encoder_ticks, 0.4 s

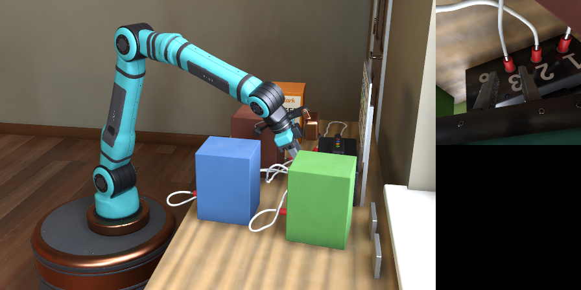R joints 41 14 93 25 54 -35, 720 -470 97, 49 3 -87, 25 95 18, 33. Base. Camera 431 -1886 717, 3 93 -37, 100 -3 -2
2514,2205,3101,2337,2667,1649,33,0,0,2048

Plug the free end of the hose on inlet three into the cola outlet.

2514,2199,3091,2328,2684,1657,33,0,0,2048
